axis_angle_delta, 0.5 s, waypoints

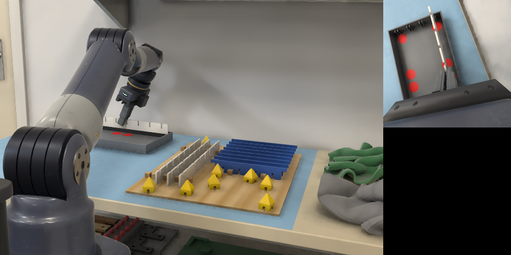R 722 211 850, 4 42 -91, 100 -8 0, 3. Base. Camera -534 -448 1171, 92 31 -23, 33 -94 2

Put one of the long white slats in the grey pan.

position: 0.0 -0.1 -0.5; gripper: 0.0
base: 0.0 0.0 0.0
